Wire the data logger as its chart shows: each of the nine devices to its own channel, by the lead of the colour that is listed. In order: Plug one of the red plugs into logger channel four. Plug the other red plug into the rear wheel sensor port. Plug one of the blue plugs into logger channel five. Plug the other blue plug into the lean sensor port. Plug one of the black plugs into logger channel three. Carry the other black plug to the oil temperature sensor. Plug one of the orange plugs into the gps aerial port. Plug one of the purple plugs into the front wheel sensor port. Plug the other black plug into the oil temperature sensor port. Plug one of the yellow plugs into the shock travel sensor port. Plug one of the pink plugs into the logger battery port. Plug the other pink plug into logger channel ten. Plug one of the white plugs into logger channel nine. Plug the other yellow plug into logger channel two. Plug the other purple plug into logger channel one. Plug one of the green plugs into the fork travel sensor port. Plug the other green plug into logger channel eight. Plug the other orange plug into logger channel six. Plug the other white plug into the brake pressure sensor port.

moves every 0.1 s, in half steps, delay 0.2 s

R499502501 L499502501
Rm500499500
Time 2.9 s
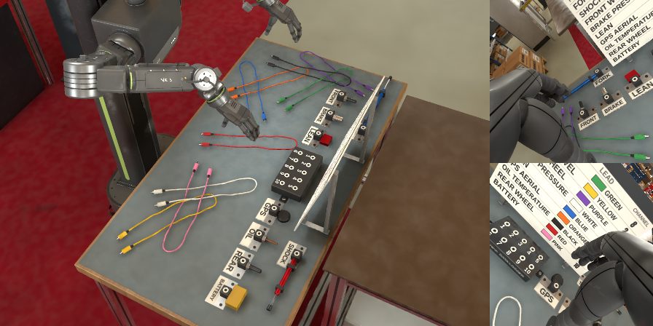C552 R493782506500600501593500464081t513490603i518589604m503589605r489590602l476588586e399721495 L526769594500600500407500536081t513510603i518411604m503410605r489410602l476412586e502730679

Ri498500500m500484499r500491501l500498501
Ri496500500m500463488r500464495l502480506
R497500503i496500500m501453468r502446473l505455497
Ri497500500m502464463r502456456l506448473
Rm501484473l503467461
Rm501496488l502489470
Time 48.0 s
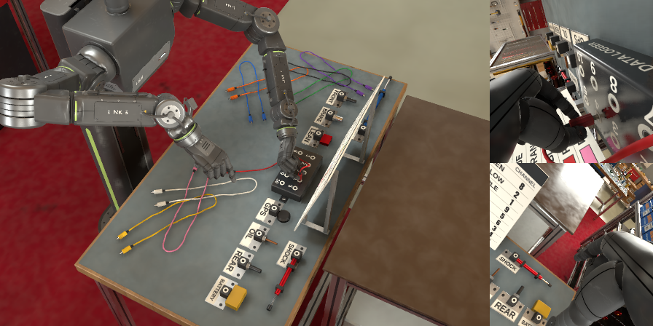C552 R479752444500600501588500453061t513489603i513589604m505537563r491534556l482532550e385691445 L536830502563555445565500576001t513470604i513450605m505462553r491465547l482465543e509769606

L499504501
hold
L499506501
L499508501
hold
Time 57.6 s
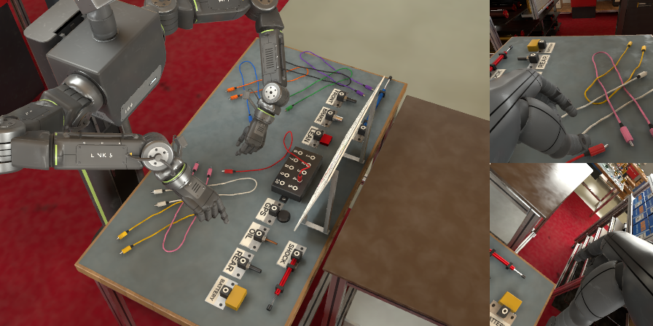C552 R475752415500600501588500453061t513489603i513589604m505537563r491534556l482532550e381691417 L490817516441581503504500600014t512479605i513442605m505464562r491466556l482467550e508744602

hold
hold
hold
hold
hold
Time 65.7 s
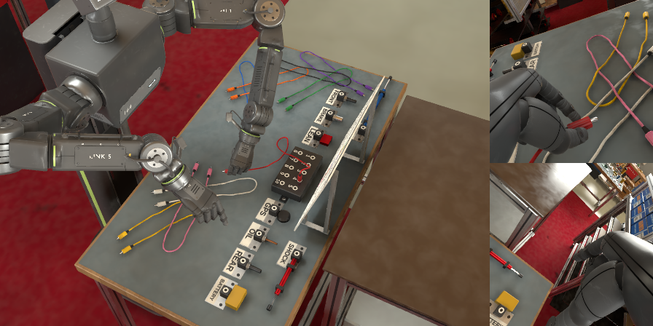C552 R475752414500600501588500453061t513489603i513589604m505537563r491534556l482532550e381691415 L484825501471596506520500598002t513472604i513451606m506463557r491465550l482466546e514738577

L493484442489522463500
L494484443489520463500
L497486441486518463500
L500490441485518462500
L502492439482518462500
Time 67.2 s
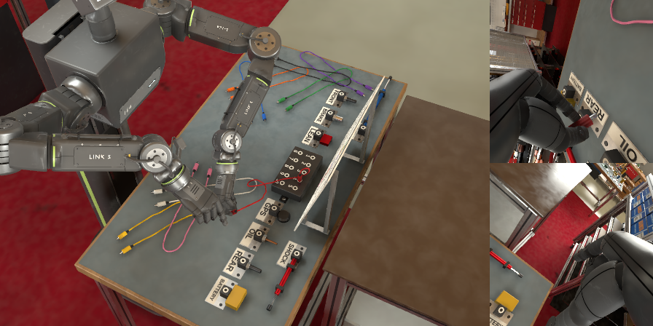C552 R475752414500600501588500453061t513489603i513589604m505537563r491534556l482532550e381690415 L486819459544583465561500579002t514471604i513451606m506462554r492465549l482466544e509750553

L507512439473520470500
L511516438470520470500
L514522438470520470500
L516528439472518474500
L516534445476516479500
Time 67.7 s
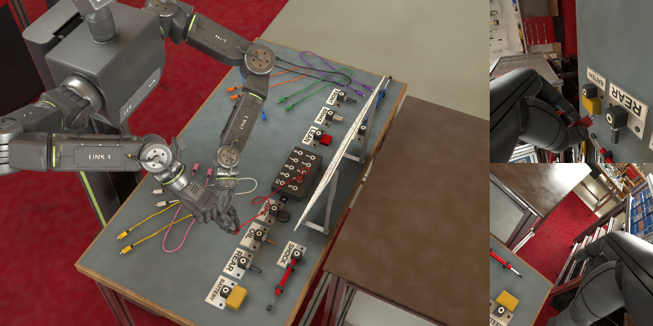C552 R475752414500600501588500453061t513489603i513589604m505537563r491534556l482532550e381690415 L488820445554565446571501571002t514471604i513451606m506462554r492465549l482466544e505760549

L514538458482510484500
L510538470489508489500
L509532483
L506524492497502497500
L504516499t500494498
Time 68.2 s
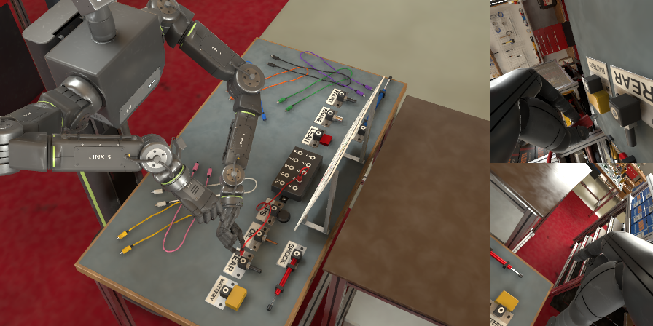C552 R475752414500600501588500453061t513489603i513589604m505537563r491534556l482532550e381690415 L491827434555549432577500563002t514471604i513451606m506462554r492465549l482466544e495776546

Lt499496499i500505499m500500501l501500501
Lm500500502r500500501
Li501505498
Lr500501502l500500501
hold
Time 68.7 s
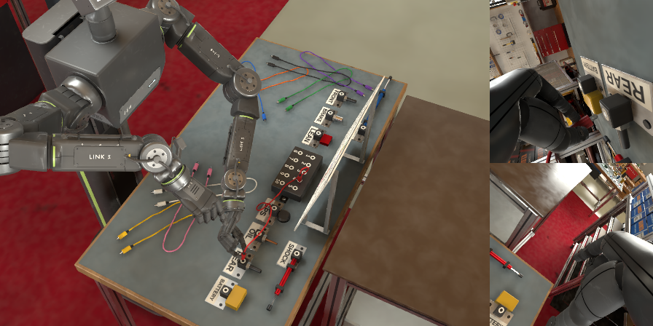C552 R475752414500600501588500453061t513489603i513589604m505537563r491534556l482532550e381690415 L491829433555548432577500563002t514472605i513451606m506463556r492465549l482466545e493778545

hold
L501500501
L501498501
hold
hold
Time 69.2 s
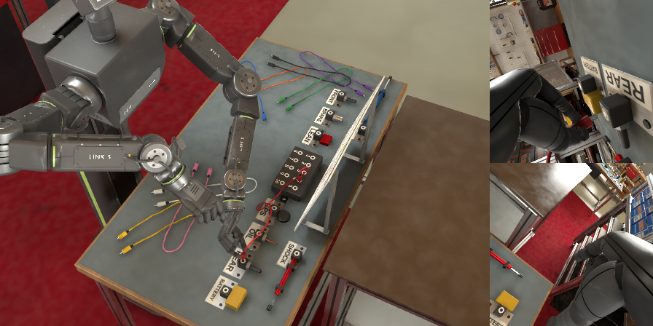C552 R475752414500600501588500453061t513489603i513589604m505537563r491534556l482532550e381690415 L492829433555548432577500563002t514472605i514451605m506462556r492465551l482466545e493778545

hold
L500502503
L500504503
L501508504
L501510504
L500510503
hold
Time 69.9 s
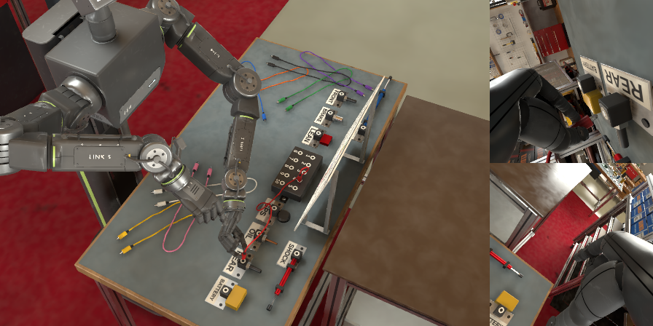C552 R475752414500600501588500453061t513489603i513589604m505537563r491534556l482532550e381690415 L492830434555548432578500563002t514472605i514451605m506462556r492465551l482466545e493778546

L500504503
L500502503
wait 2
L499502501
hold
L499504501
L499504501
L499506501
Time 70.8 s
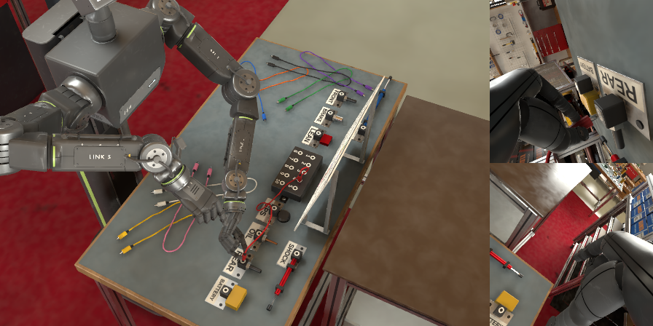C552 R475752414500600501588500453061t513489603i513589604m505537563r491534556l482532550e381690415 L492831434555548432577500563002t514472605i514451605m506462556r492465551l482466545e492779545

L499508501
L497510503
L497510503t500495498i500503499m500501501l500501501
L497508503
hold
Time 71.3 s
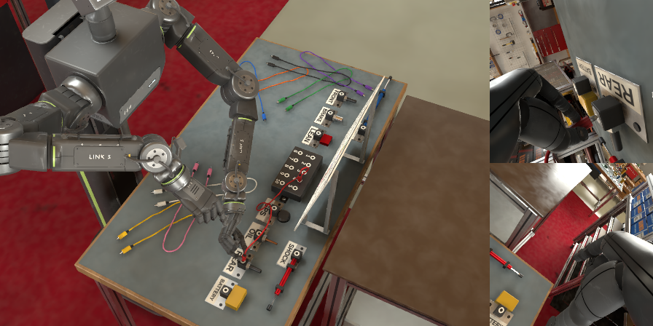C552 R475752414500600501588500453061t513489603i513589604m505537563r491534556l482532550e381690415 L492832433555548432577500563002t513472605i514451605m506462556r492465551l482466545e491780545

hold
Lt503495499i501505499
Lt503494499i501506499m500500499r500500499l501499499
Lt502495499i500505499
Lt500498499i500501499r500500499l500500499
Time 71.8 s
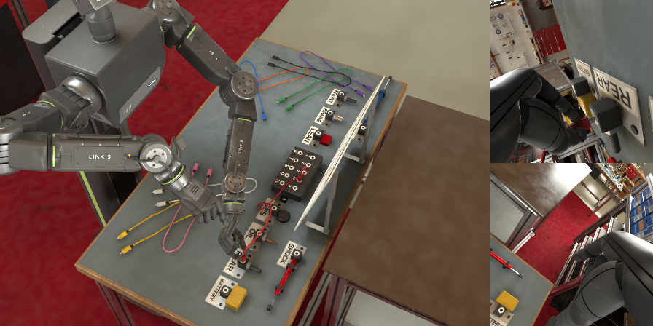C552 R475752414500600501588500453061t513489603i513589604m505537563r491534556l482532550e381690415 L491832433555548432577500563001t512471604i513451605m506463557r492466551l482467546e491781545

L500502503t499501500i500499500m500500501r500500501l500501501
Lt500502500i500498500m500500501r500500501
Lt500502500i500498500l500500501
Lt500503500i499497500
Li499497500
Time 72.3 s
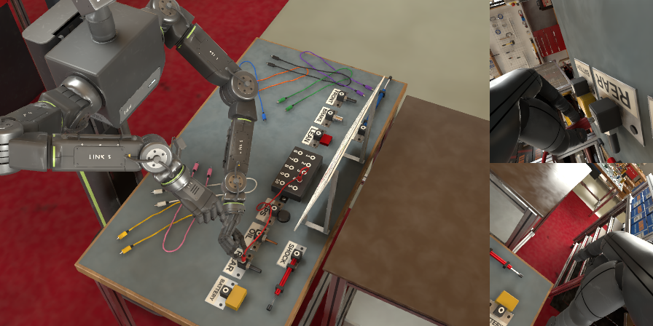C552 R475752414500600501588500453061t513489603i513589604m505537563r491534556l482532550e381690415 L492832434555548432577500563004t512473604i513450606m506463557r492466551l482467546e491781545

Lt500502500
hold
hold
hold
hold
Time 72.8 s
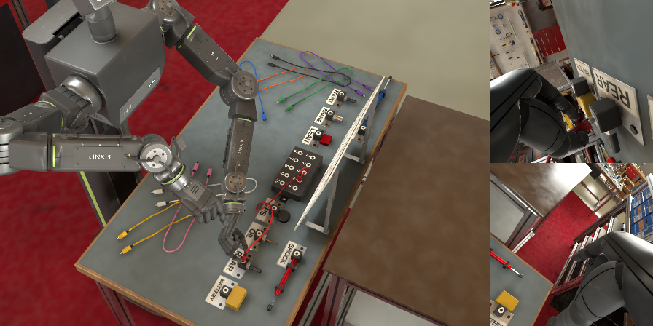C552 R475752414500600501588500453061t513489603i513589604m505537563r491534556l482532550e381690415 L492832434555548432577500563008t512476604i513447606m506463557r492466551l482466546e491780545

L501500501
L501498501
L503496500
L506494500
L506494500
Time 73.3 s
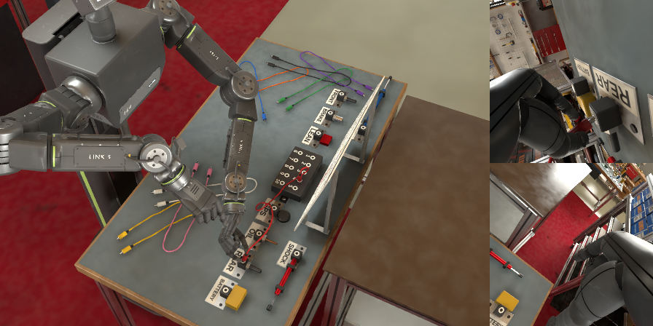C552 R475752414500600501588500453061t513489603i513589604m505537563r491534556l482532550e381690415 L492832433555548432577500563009t512476604i513447606m506463557r492466551l482466546e491780545

hold
L501498501
hold
hold
hold
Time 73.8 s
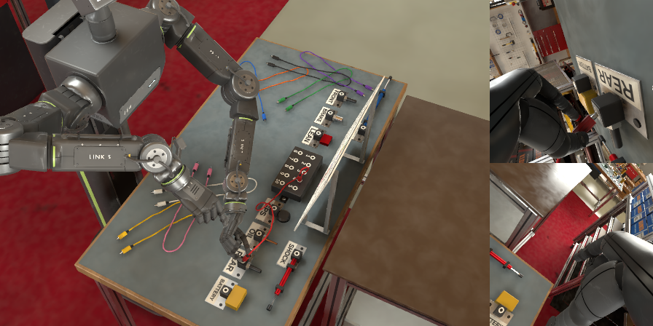C552 R475752414500600501588500453061t513489603i513589604m505537563r491534556l482532550e381690415 L493831433555548432577500563009t512476604i513447606m506463557r492466551l482466546e492779545

L504502501
L507502499
L508502497
L507500499
hold
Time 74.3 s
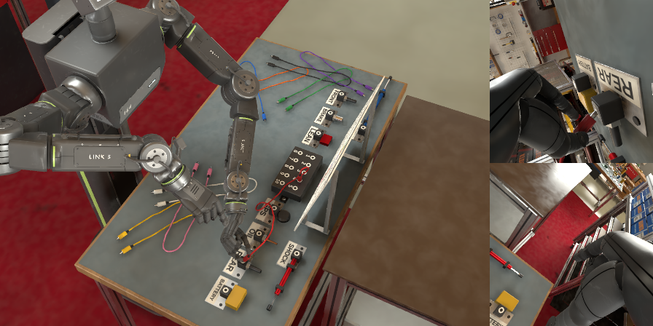C552 R475752414500600501588500453061t513489603i513589604m505537563r491534556l482532550e381690415 L493831433555548432577500563009t512476604i513447606m506463557r492466551l482466546e492779545

Li500499500m500500501r500500501l500500501
L500502503t501500500i500498500m500500502r500500502
Lt501495500i501506500m499500505r500501504l501501503
Lt501496500i501506500
Lt500496500i500507499
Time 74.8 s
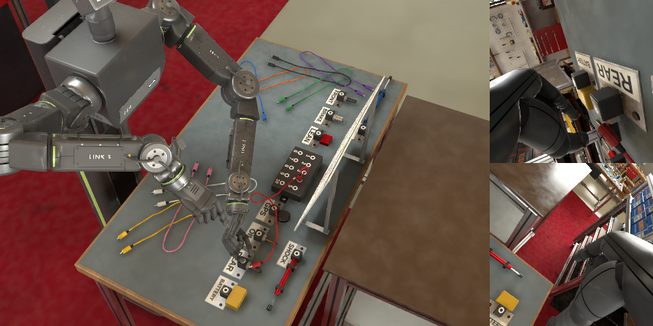C552 R475752414500600501588500453061t513489603i513589604m505537563r491534556l482532550e381690415 L494831433555548432577500563009t512476604i513446606m506463559r492466552l482467547e492779544

Lt500496500i501507499m500500501l500500501
hold
Lt500496500
Lt500496500i500503500
Lt500496500
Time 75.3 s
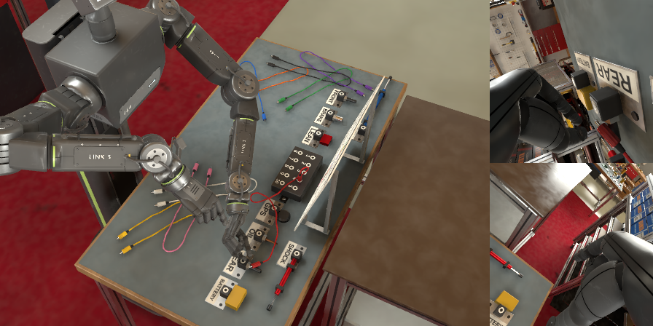C552 R475752414500600501588500453061t513489603i513589604m505537563r491534556l482532550e381690415 L494831433555548432577500563000t513470604i514456605m505463563r492467555l482467550e492779544

Lt500496500
Lt500498499i500503499
Lt501493497i502508497m500500499r500500499l500500499
Lt501490496i502511496m500500497r500500497l500500498
Lt501490497l501500498
Lm500500497l501500498
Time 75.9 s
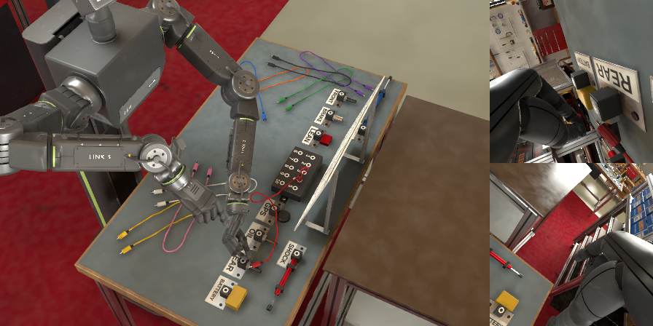C552 R475752414500600501588500453061t513489603i513589604m505537563r491534556l482532550e381690415 L494831433555548432577500563000t513467604i515458605m505463562r492467555l482467549e492779544

Lm500500497r500500498l501500498
Li501508497r500500498l500500498
Lt501491497i501507497m500500497r500500498l500500498
Lr500499498
Lt501493498i501505498l500499499
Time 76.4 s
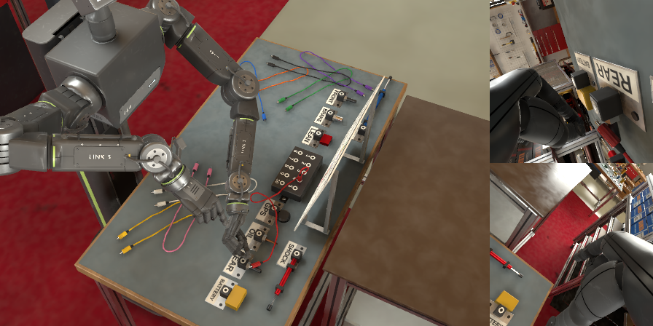C552 R475752414500600501588500453061t513489603i513589604m505537563r491534556l482532550e381690415 L494831433555548432577500563000t512467605i514459605m505463557r492467551l483467546e492779544

Lt501494499i500502500m500500501r500499501l500499501
Lm500500503r500500502l500500502
Lt501494499i500501500m500500504r500500503l500500503
Lt502488496i502510496m500500501r500499500l500499500
Lt502489496i502510496m500500497r500500498l500500498
Lt501493498i501506498m500500497r500500498l500500498
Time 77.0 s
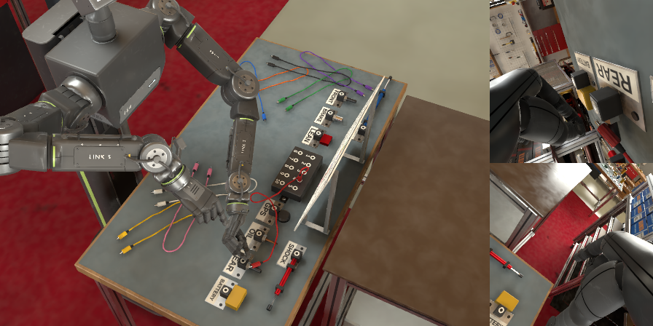C552 R475752414500600501588500453061t513489603i513589604m505537563r491534556l482532550e381690415 L494831433555548432577500563000t512466605i514457606m505463559r492466552l482467547e492779544

Lt501496499i499501500m501500500r499500500l500501500
Lt502489497i501509497m500500501l500499500
Lt502491497i501509497m500499500r500499499
Lt502493498i501506498m500500499r500500499
Lt501496499i500502499m500500501r500500501l500501501
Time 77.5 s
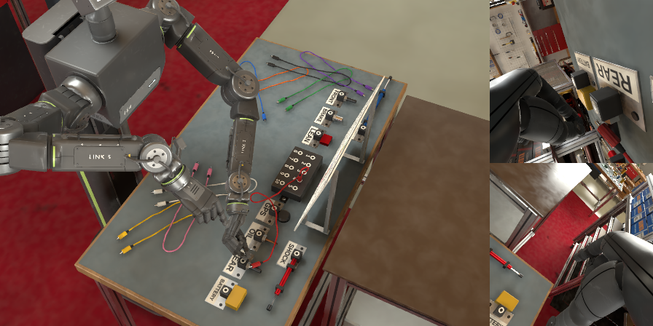C552 R475752414500600501588500453061t513489603i513589604m505537563r491534556l482532550e381690415 L494831433555548432577500563000t511465605i514458605m505463557r491465551l482466546e492779544

Lt502494498i501503499m500500503r500501502l501501502
Lt502494498m500500503r500501503
Lt502497499i500499500m500500503l500500502
Li500501500r500500502l500500502
Lt502496499m500500502r500500502
Lt501492498i500505498m500500501r500500501
Lt502489497i501509497m500500498r500500498l500500499
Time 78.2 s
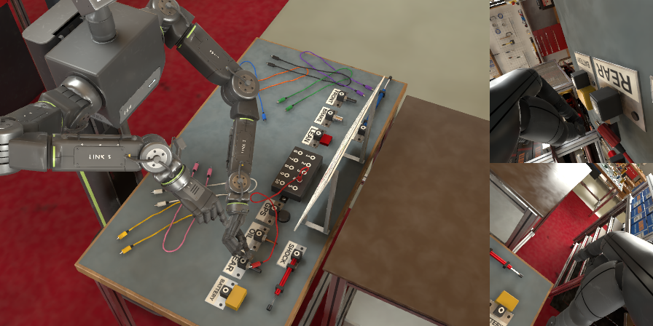C552 R475752414500600501588500453061t513489603i513589604m505537563r491534556l482532550e381690415 L494831433555548432577500563000t512467605i514458605m505463561r492466554l482467549e492779544

Ll500500498
Lm500500497
Lt502493498i501506498m500500497r500500498l500500498
Lt502493498m500500499r500499499
hold
Lt502493498m500500501r500500501l501500501
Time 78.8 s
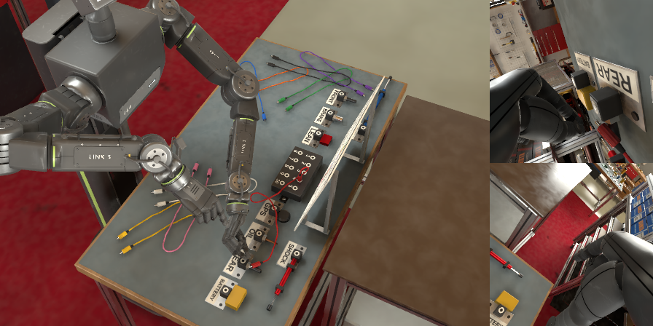C552 R475752414500600501588500453061t513489603i513589604m505537563r491534556l482532550e381690415 L494831433555548432577500563000t511465605i514458605m505463558r492466552l482467547e492779544

Lm500500501
hold
Lm500500501
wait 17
L499494501
L497486503501498501500t502497498i501502499r500500501l500500501
L497478503506494506500t501505499i499494500m500500502r500500502
L499472501510490510500t501511500i498485501m500500503l500500501
L500470500516486516500t501512500i498487500m500500503r500500502l500500501
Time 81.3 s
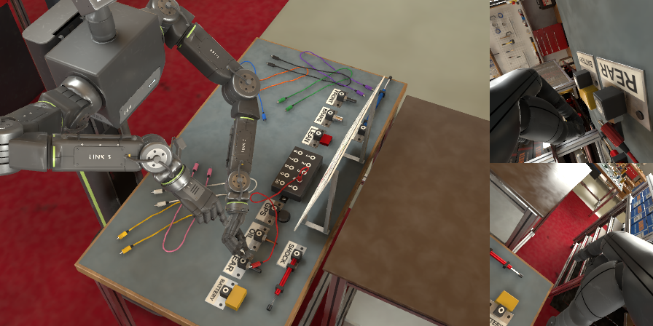C552 R475752414500600501588500453061t513489603i513589604m505537563r491534556l482532550e381690415 L494829433556550433577501564000t512466604i514456605m505463559r492466553l482467548e494777544

L500472500518482521500l500500502
L501474501521478524500
L503478503523476528500e517408455
L504480504523476528500
L504482501521476530500
